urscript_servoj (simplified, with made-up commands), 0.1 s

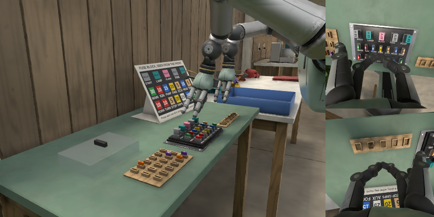R joints 130 61 -125 130 -72 16 77, 417 -270 102, 2 12 -99, 18 98 12, 0, tips 0 -2 142, 23 87 141, 0 8 147, -23 78 145. L joints 123 9 -114 111 -67 14 -91, 484 15 115, 19 5 -98, -16 -98 -8, 0, tips 0 6 144, 23 -85 142, 0 -5 146, -23 -78 145. Torso joints 681. Base. Camera 262 951 373, 36 -90 -26, -93 -37 -1
right: servoj([2.2612, 1.0621, -2.1741, 2.2657, -1.2593, 0.2821, 1.3383])
right: rq_move(255)
right: set_thumb([0.000, -0.002, 0.142])
right: set_index([0.023, 0.087, 0.141])
right: set_middle([0.000, 0.008, 0.147])
right: set_ring([-0.023, 0.078, 0.145])
left: servoj([2.1433, 0.1625, -1.9826, 1.9322, -1.1677, 0.2425, -1.5845])
left: rq_move(255)
left: set_thumb([0.000, 0.006, 0.144])
left: set_index([0.023, -0.085, 0.142])
left: set_middle([0.000, -0.005, 0.146])
left: set_ring([-0.023, -0.078, 0.145])
set_torso([0.681])
set_base([0.000, 0.000, 0.0000])

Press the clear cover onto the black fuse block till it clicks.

right: servoj([2.2621, 1.0642, -2.1741, 2.2677, -1.2599, 0.2817, 1.3383])
right: set_thumb([0.000, 0.017, 0.131])
right: set_index([0.023, 0.089, 0.140])
right: set_middle([0.000, -0.027, 0.124])
left: servoj([2.1126, 0.1575, -1.9974, 1.9396, -1.1535, 0.2043, -1.5744])
left: set_thumb([0.000, -0.015, 0.132])
left: set_index([0.023, -0.089, 0.140])
left: set_middle([0.000, 0.028, 0.123])
set_base([0.000, 0.000, 0.0001])
